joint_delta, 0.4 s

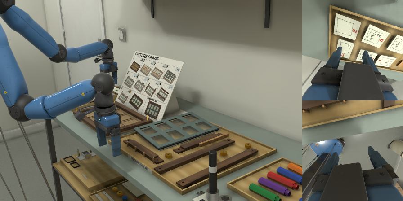R joints 26 9 104 0 -113 -48, 442 -394 941, 0 0 -100, 36 -93 0, 94. L joints 33 35 59 0 -95 -91, 545 523 914, 0 0 -100, -85 -53 0, 66. Torso joints 761. Base. Camera 365 -1520 1470, 19 93 -31, 97 -22 -5

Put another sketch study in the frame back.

R500500500500500500500 L510583311496609415500 B500500500
